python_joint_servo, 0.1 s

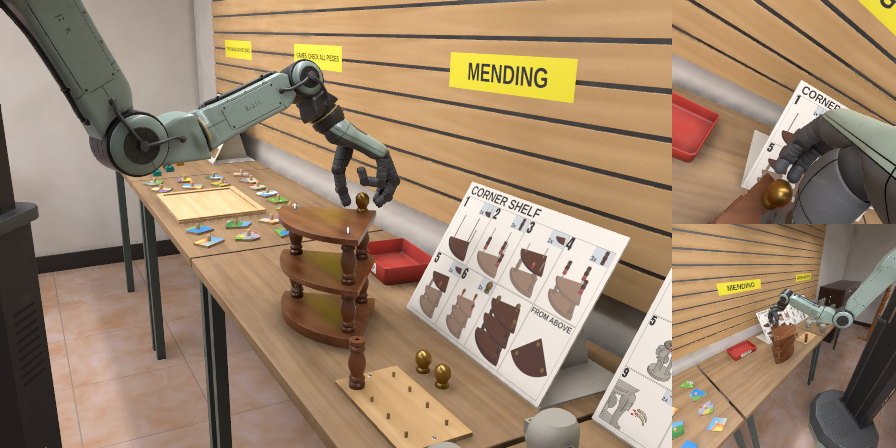R joints 41 19 90 -19 -77 32, 511 -446 250, 1 0 -100, 27 -96 0, 45, tips 20 24 148, 31 88 150, 8 88 150, -14 49 80. Torso joints 821. Base. Camera -750 -599 576, 95 16 -29, 16 -99 0
arm.servo_j([0.724, 0.334, 1.572, -0.331, -1.351, 0.551])
arm.gripper.move(0.045)
arm.move_thumb(0.020, 0.024, 0.148)
arm.move_index(0.031, 0.088, 0.150)
arm.move_middle(0.008, 0.088, 0.150)
arm.move_ring(-0.014, 0.049, 0.080)
torso.move(0.821)
base.move(0.000, 0.000, 0.000)

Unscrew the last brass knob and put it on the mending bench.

arm.servo_j([0.661, 0.389, 1.488, -0.505, -1.468, 0.875])
arm.move_index(0.031, 0.089, 0.150)
